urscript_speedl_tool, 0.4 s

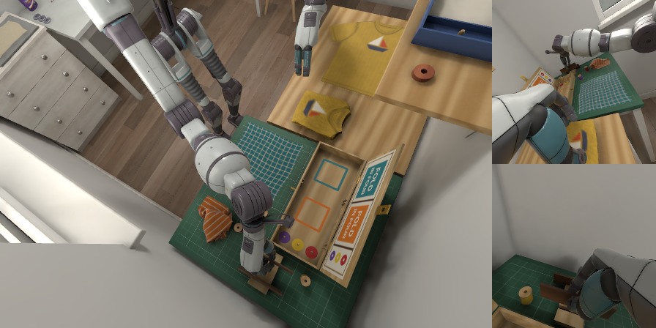R -58 767 -40, 31 94 -17, -51 1 -86, 0, tips 21 49 152, 29 68 154, 5 70 154. L 85 663 600, -1 100 -9, 16 9 98, 56, tips 21 -20 153, 30 -96 155, 6 -96 154. Base. Camera 1666, -16 93 33, 99 17 0

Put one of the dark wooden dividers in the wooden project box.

speedl(in_tool([0.044, -0.216, -0.012, -0.02, 0.01, 0.02]), a=5) # right
rq_move(255) # right
set_thumb([0.000, 0.000, 0.000]) # right
set_index([0.000, 0.000, 0.000]) # right
set_middle([0.000, 0.000, 0.000]) # right
speedl(in_tool([0.000, 0.000, 0.000, 0.00, 0.00, 0.00]), a=5) # left
rq_move(135) # left
set_thumb([0.000, 0.000, 0.000]) # left
set_index([0.000, 0.000, 0.000]) # left
set_middle([0.000, 0.000, 0.000]) # left
set_base([0.000, 0.000, 0.000])
